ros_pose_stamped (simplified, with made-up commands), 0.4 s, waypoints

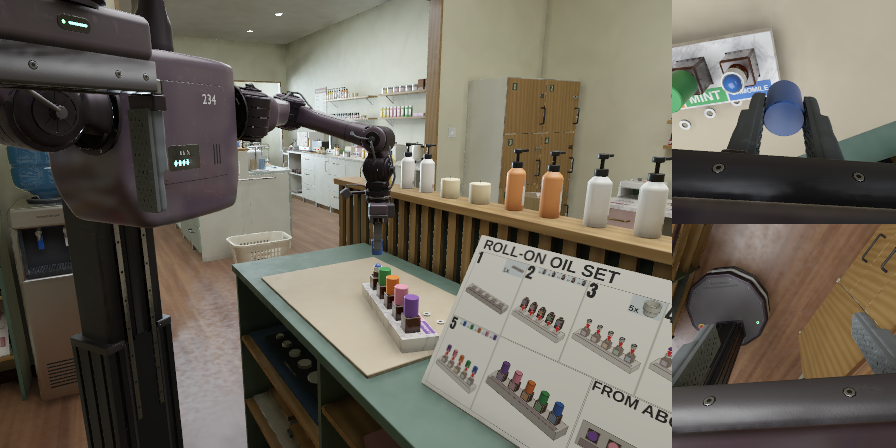R 402 -400 426, 0 0 -100, 0 -100 0, 110. L 274 517 150, 0 1 -100, -38 92 1, 29. Base. Camera 666 -571 478, -42 88 -23, 90 43 -1
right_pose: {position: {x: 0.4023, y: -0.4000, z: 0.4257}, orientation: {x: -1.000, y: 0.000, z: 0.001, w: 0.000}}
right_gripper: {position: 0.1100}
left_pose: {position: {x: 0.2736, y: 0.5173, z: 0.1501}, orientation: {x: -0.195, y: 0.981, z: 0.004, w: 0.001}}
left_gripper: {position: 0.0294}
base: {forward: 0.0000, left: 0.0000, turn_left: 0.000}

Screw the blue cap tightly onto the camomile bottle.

right_pose: {position: {x: 0.4022, y: -0.4003, z: 0.4264}, orientation: {x: -1.000, y: 0.000, z: 0.000, w: 0.000}}
left_pose: {position: {x: 0.2925, y: 0.4715, z: 0.1520}, orientation: {x: -0.418, y: 0.908, z: 0.001, w: -0.002}}
left_gripper: {position: 0.0196}
